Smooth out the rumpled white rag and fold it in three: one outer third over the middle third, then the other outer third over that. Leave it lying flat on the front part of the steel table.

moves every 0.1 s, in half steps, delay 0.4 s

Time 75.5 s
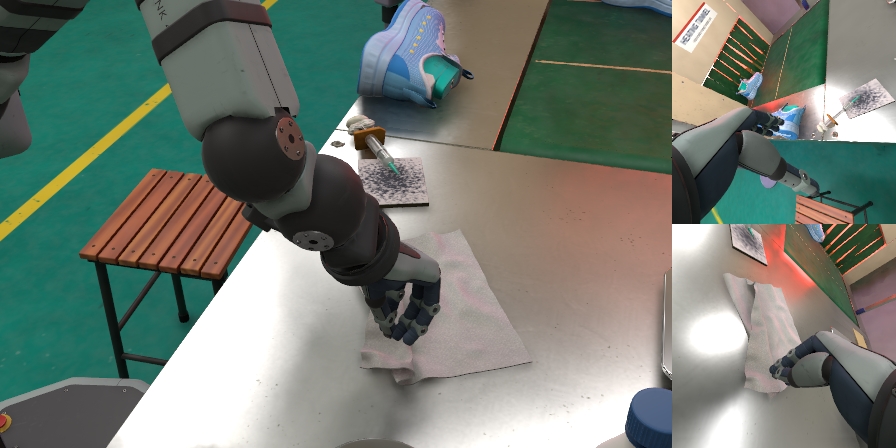C536 R506624381493600495577508563000t511539604i518539605m504541605r489542602e463523394 L471576483500600500410500457081t513510603i518411604m503411605r489410602e393502505

Rt503506498i499497499
Rm500498499
Ri499496498
Ri500496499
Ri500497499
hold
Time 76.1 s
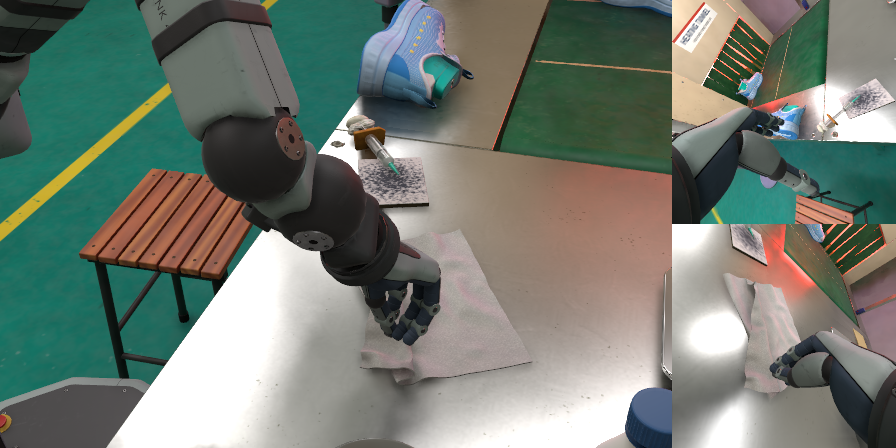C536 R506624381493600495577508563000t511540603i518541605m503541605r489542602e463523394 L471576483500600500410500457081t513510603i518411604m503411605r489410602e393502505

Rt502503499i499498499m501499500
hold
hold
Rt503504499i500497499m500498499
hold
hold
Rt502503499i500498499
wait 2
Ri499498499
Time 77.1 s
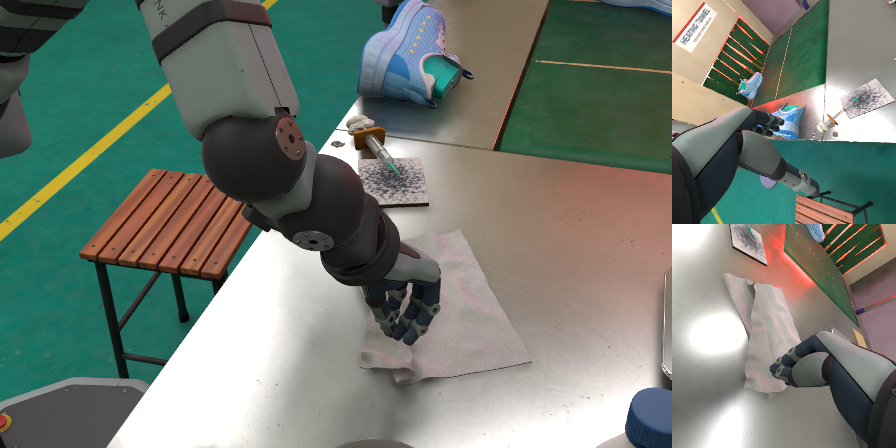C536 R506624381493600495577508563000t511540604i518541605m504541605r489542602e463523394 L471576483500600500410500457081t513510603i518411604m503411605r489410602e393502505

hold
Rt502504498i499497499
hold
Rt503504499i500497499
Rt503506498i500496499m500498499
hold
Rt502503499i500498499
Rt502501500i500499500m500499500
Rt502502500
